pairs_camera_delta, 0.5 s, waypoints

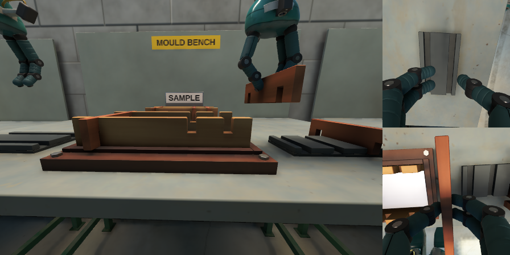R 150 -90 258, 3 98 20, 100 -3 -3, 7, tips 0 -12 145, 12 12 146, -12 12 146. L -384 -105 266, 0 98 20, -3 20 -98, 31, tips 0 25 145, 12 -24 147, -12 -24 147. Base. Camera 104, 0 -98 -20

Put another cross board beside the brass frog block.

R: position x=-148 y=+13 z=+1 rotation rx=-0.1 ry=+0.3 rz=-0.9 grip=-7 thumb thumb_x=+0 thumb_y=+29 thumb_z=-18 index index_x=+0 index_y=-25 index_z=-12 middle middle_x=+0 middle_y=-22 middle_z=-11 | L: position x=+0 y=+0 z=+0 grip=-1 thumb thumb_x=+0 thumb_y=+0 thumb_z=+0 index index_x=+0 index_y=+0 index_z=+0 middle middle_x=+0 middle_y=+0 middle_z=+0 | base forward=+0 left=+0 turn_left=+0.0
